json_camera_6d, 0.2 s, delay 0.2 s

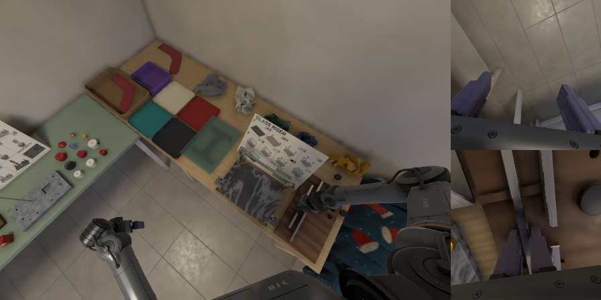R 425 308 944, 0 38 93, 80 56 -23, 17. L -420 348 747, 0 38 92, -96 27 -11, 94. Base. Head -17 68. Camera 1027, 0 -38 -92
{"right": {"position": [0.425, 0.308, 0.944], "rotation": [0.601, -0.741, 0.301, 0.800, 0.555, -0.229], "gripper": 0.017}, "left": {"position": [-0.420, 0.348, 0.747], "rotation": [0.296, 0.883, -0.365, -0.955, 0.274, -0.113], "gripper": 0.094}, "base": [0.000, 0.000, 0.000], "head": [-0.301, 1.179]}

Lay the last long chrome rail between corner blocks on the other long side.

{"right": {"position": [0.425, 0.306, 0.939], "rotation": [0.601, -0.741, 0.301, 0.800, 0.555, -0.229], "gripper": 0.000}, "left": {"position": [-0.420, 0.348, 0.747], "rotation": [0.296, 0.883, -0.364, -0.955, 0.274, -0.113], "gripper": 0.094}, "base": [0.000, 0.000, 0.000], "head": [-0.300, 1.179]}
